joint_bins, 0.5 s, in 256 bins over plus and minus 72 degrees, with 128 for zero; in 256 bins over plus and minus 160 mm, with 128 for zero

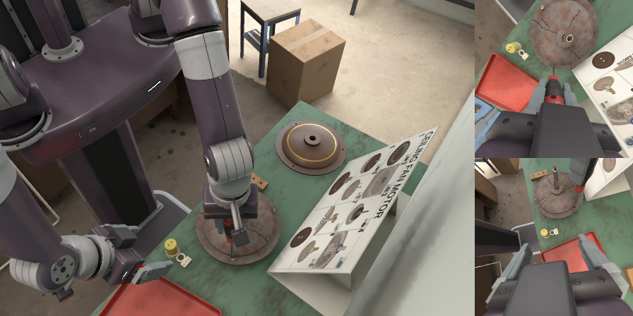R joints 22 14 59 88 51 45 -154, 369 -183 206, 4 58 -82, 100 -7 0, 94. L joints -30 40 27 74 0 39 159, 462 -42 206, 0 0 -100, 77 63 0, 33. Torso joints 864. Base. Camera 676 -288 865, -38 47 -80, 78 63 0

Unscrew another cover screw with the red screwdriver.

128 128 128 128 128 128 128 255 129 129 127 126 128 129 58 63 128 128 128 128
